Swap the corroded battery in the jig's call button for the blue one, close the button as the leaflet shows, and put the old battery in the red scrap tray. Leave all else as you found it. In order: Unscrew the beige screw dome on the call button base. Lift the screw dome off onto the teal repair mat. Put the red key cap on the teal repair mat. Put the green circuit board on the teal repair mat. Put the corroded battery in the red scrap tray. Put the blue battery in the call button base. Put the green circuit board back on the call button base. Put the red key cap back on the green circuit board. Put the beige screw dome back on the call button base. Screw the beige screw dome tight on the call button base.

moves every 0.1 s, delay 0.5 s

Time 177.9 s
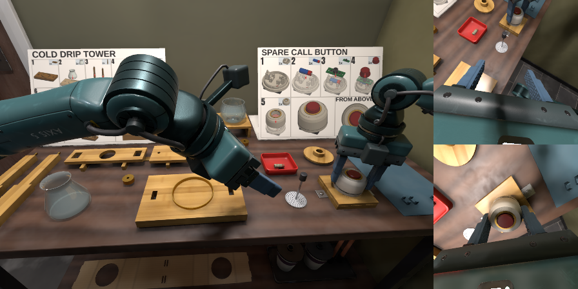C534 R576582335500600501592501460057e620514274 L518555314564571529540501408078e410536300

R502502500500519500500
R502502500500519500500
R502502500499519499500
R502503500499519499500
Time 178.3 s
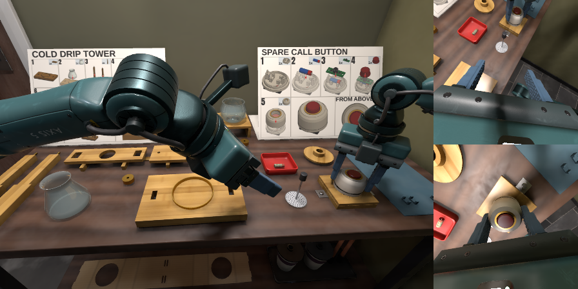C534 R576582334500600501577501437057e618514272 L517556313565571528539501408078e409537301

R502502500500519499500
R502502500500519500500
R502502500499519500500e500501500
R502502500499519500500
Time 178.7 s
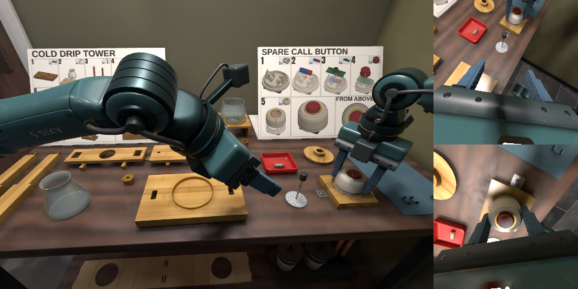C534 R576582334500600501558501419057e618513272 L517556313565571528539501408078e409537301

R502502500500519499500
R502502500500518499500
R502502500500515499500
R502502500500512500500
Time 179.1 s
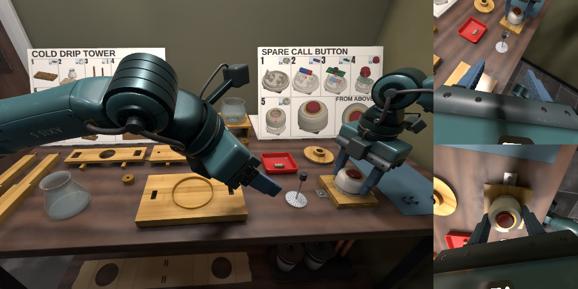C534 R576582334500600501534501406057e617512272 L517556313565571528539501408078e409537301

hold
hold
hold
R502502500499505499500
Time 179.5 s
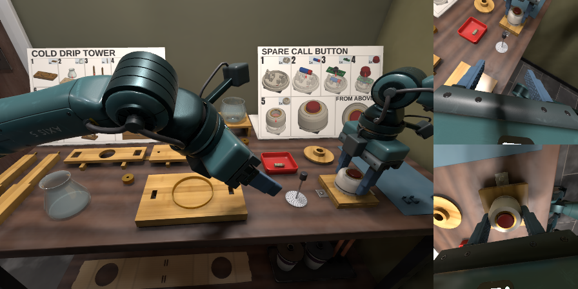C534 R576582334500600501510501401057e617511272 L517556313565571528539501408078e409537301

R502502500499509499500
R502502500500514499500
R501502500500518500500
R501502500500520500500
R501502500500521500500
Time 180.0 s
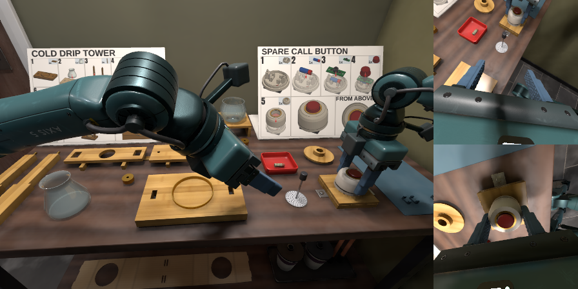C534 R576582334500600501504501400057e617511272 L517556313565571528539501408078e409537301

R501502500500521500500e500500501
R501502499500521500500
R501502499500521500500
R501502500500520500500
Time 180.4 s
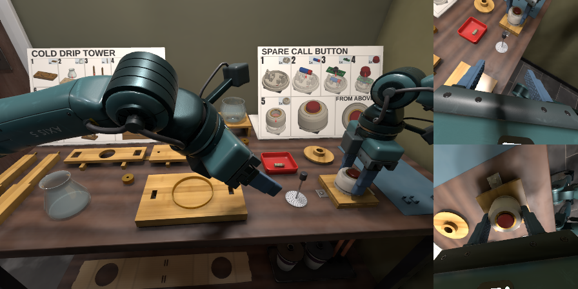C534 R576582334500600500483500401057e616509272 L517556313565571528539501408078e409537301

R501502499499520500500
R501502499499521500500
R501502499500521500500
R501502499500520500500
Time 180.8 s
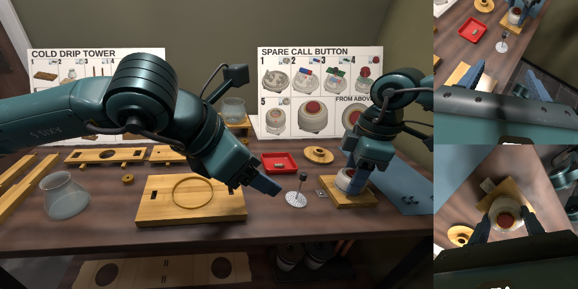C534 R576582333500600500454501411057e616509272 L517556313565571528539501408078e409537301

R501502499500520500500
R501502500499521499500
R501502499499520500500e499500501
R502502499500520500500
